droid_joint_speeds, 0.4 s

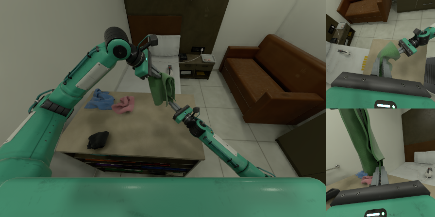R joints 12 31 -40 115 -33 -6 64, 574 -50 1027, 75 65 16, 66 -75 -1, 3. L joints 70 30 -49 115 71 -84 -21, 578 24 1220, 37 -55 -74, -91 -5 -42, 8. Torso joints 719. Base. Head 0 50. Camera 132 0 1505, 64 0 -77, 0 -100 0

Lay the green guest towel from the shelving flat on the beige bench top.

[0.40, 0.31, -0.36, 0.49, 0.38, -1.17, -0.07, 1.00, -0.17, 0.10, 0.02, -0.03, 0.15, 0.10, -0.26, 0.95, -0.001, 0.000, 0.000, 0.000, 0.00, 0.00]
